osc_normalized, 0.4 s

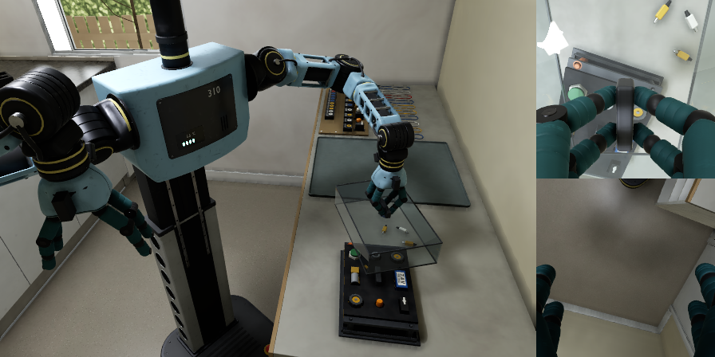R 329 -333 495, 0 0 -100, 57 82 0, 112, tips 19 -66 131, 19 66 131, -19 66 131, -19 -66 131. L 403 356 193, 0 0 -100, 58 82 0, 7, tips 19 11 129, 19 -12 130, -19 -12 130, -19 11 130. Base. Camera 800 -414 881, -61 54 -58, 69 72 -5

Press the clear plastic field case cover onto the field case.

[0.001, -0.002, -0.001, 0.000, 0.000, 0.000, -1.00, 0.000, 0.000, 0.000, 0.000, 0.000, 0.000, 0.000, 0.000, 0.000, 0.000, 0.000, 0.000, 0.227, -0.380, 0.003, 0.005, -0.008, -0.253, 1.00, 0.000, 0.000, 0.000, 0.000, 0.000, 0.000, 0.000, 0.000, 0.000, 0.000, 0.000, 0.000, 0.000, 0.000, 0.000]
